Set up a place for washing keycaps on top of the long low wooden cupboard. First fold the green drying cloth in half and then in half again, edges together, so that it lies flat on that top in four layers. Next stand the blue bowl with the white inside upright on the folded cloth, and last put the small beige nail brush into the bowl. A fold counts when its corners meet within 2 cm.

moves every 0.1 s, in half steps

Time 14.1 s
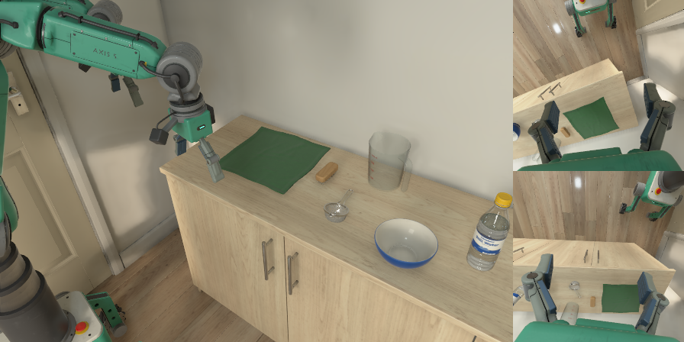C537 R459627423500600500434500575116e377549423 L400627508500600500434500575116e316556504

R497496501 L496498501
B502498501
B507494502
R498498499 L500496500 B515487505
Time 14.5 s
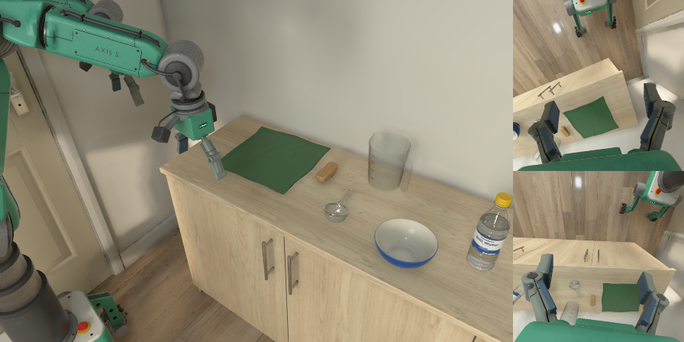C537 R461626424500600500434500575116e379549423 L401626509500600500434500575116e317556504

B523480508
B530474510
B536469511
B541465513
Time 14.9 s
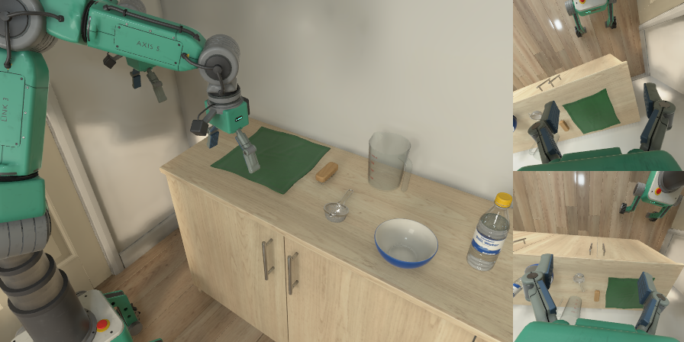C537 R480627429500600500432500573116e396549425 L417626512500600500432500573116e332556504

L501498496 B546462515
B549459517
B551457517
B553456517
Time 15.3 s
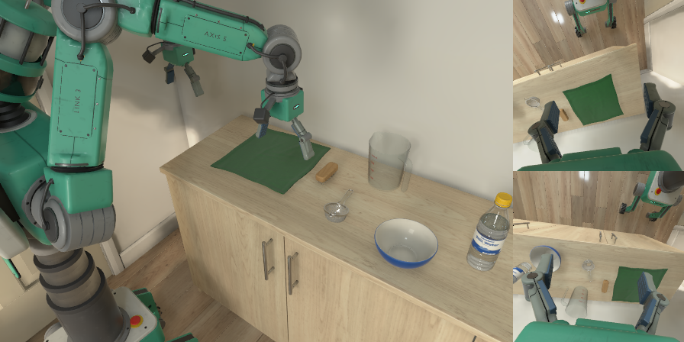C537 R508627438500600500428500570116e423549430 L442627518500600500428500570116e355556506

B554456517
B552456517
B549458516
B546461515
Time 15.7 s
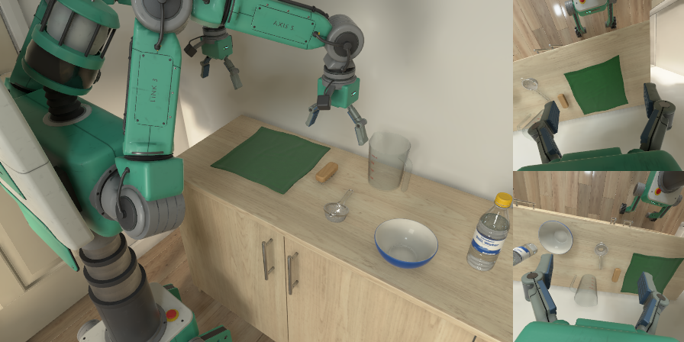C537 R537627448500600500425500566116e452549437 L467627525499600500425500566116e381556509

B542465514
B536469512
B529475510
B523481508
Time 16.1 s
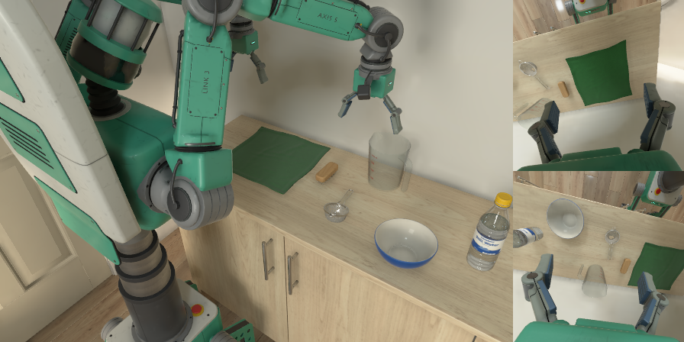C537 R556627457500600500423500563116e472549442 L483627530499600500423500563116e398555513

B516487505
B508493502
hold
hold
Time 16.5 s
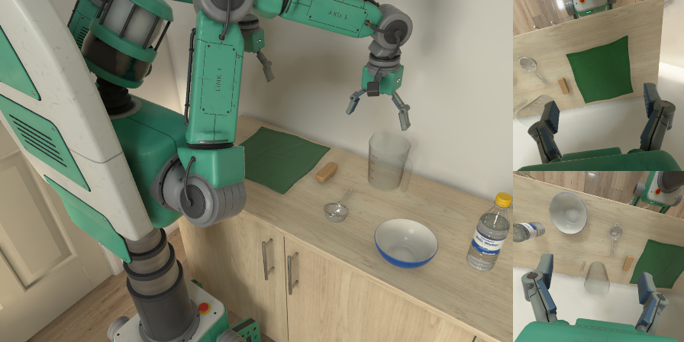C537 R559627459500600500422500563116e477549444 L486626532500600500422500563116e403555514

hold
hold
hold
hold
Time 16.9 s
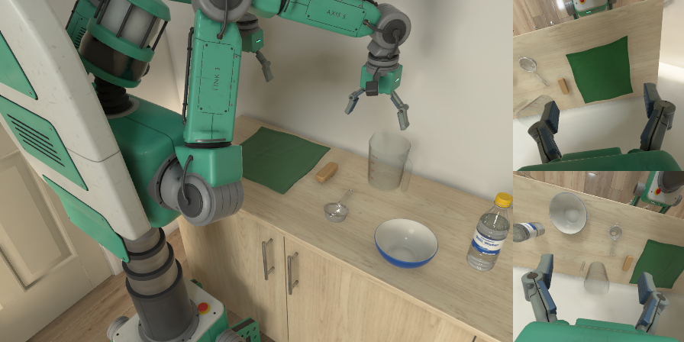C537 R559627459500600500422500563116e478549444 L485627532500600500422500563116e403556514

hold
hold
hold
R491520531500486500490 L497520520500514500490e506516538
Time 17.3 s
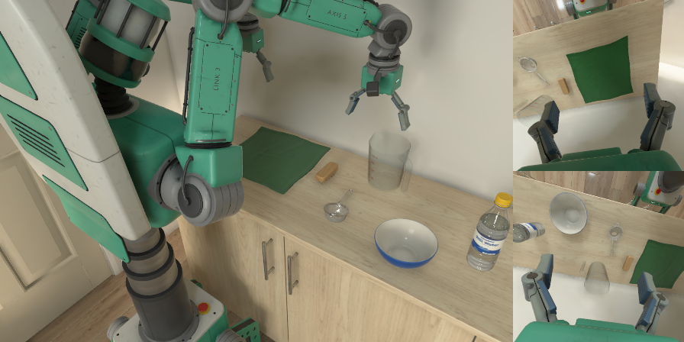C537 R559627459500600500422500562116e478549444 L486627532500600500423500564116e404556513

R487542561501470498480 L499544540500528500480e510528563
R487554580499464497500 L501556551500534500500e513532560
R487552580501464498470 L501554551503534499472e514532550
R485550573501464498500 L499552544503534499500e516534546
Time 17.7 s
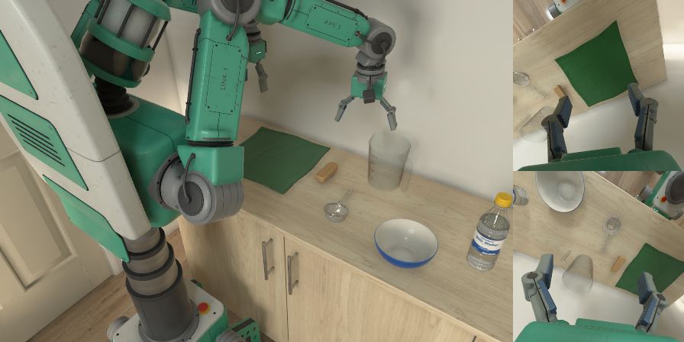C537 R556639475501600500408501539116e480553449 L486639543500600501441499581086e405561525

R484550571501464498460e529520521 L499552544503534499490e516536544
R485552573503464499500 L501554547502534501500e517538542
R487552574503466499460e535522521 L502554547500534500489
R488552572501466498460e536528525 L501552547501534498500
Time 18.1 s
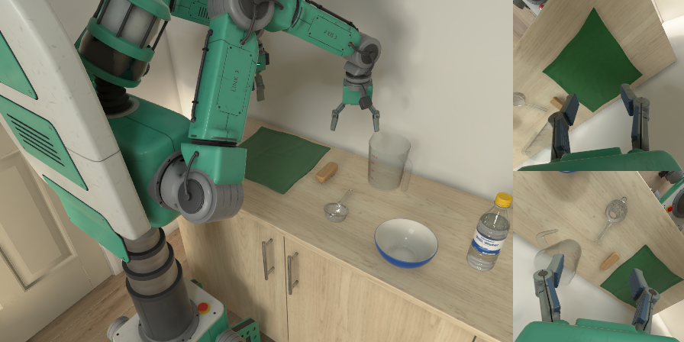C537 R554651491501600500401501514083e485557454 L487651553500600501464499593066e408569535

R487552574501464498460e531534532 L501552547503534499489
R485552573503464499479e527540537 L501552547503534499500
R485550573503464499470 L501552547503534499490
R485550573501464498500 L501552547503534499500
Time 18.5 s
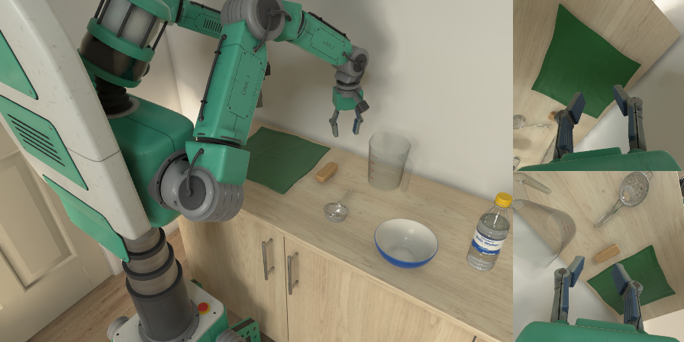C537 R551663507502600501401502487046e491564461 L488663563500600502489498599046e409577543

R487552574501464498490 L501552547502534501489
R487552574503466499500 L501552547500534500500
R487552574503466499495 L501554545501534498495
R485552573501464498500 L501552545503534499500
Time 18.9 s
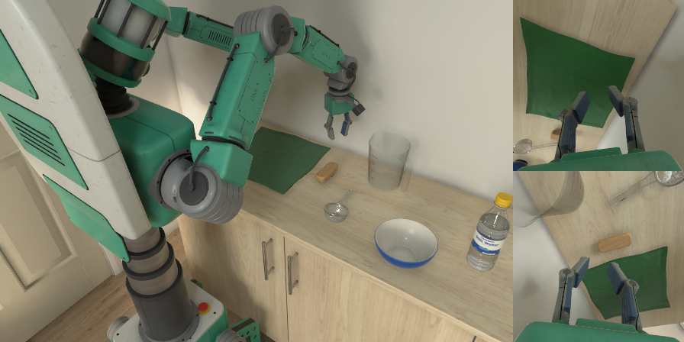C537 R548675524502600501408502461032e495575469 L489675573501600502515497599032e411587550

R485552573501464498500 L501552547503532499500
R487552574503464499500 L501552547503532499500
R488552572503464499500 L501552547503534499500
R488552572503466499500 L503552546503534499500
